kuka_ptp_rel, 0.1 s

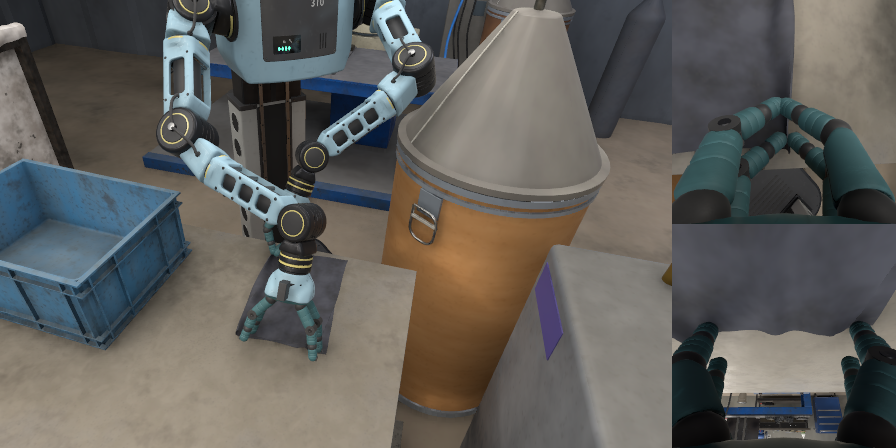R joints 42 23 -49 61 -164 75 168, 611 -295 743, 32 -35 -88, 73 68 -1, 112, tips 19 -66 131, 19 65 131, -19 65 131, -19 -65 131. L joints 73 -7 -119 80 -130 34 -15, 376 -199 749, 20 -51 -84, -64 -72 28, 0, tips 19 2 131, 19 -7 133, -19 -5 131, -19 11 131. Torso joints 690. Camera 1071 -491 1386, -67 43 -60, 51 86 5

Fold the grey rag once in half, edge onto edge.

R: PTP_REL {A1 0.99, A2 -0.96, A3 -0.46, A4 -1.52, A5 -0.15, A6 1.05, A7 -0.66}
L: SET_thumb({thumb_x 0.0, thumb_y 8.5, thumb_z 6.0})
L: SET_index({index_x 0.0, index_y -8.5, index_z 9.5})
L: SET_middle({middle_x 0.0, middle_y -8.5, middle_z 10.0})
L: SET_ring({ring_x 0.0, ring_y 8.0, ring_z 8.5})
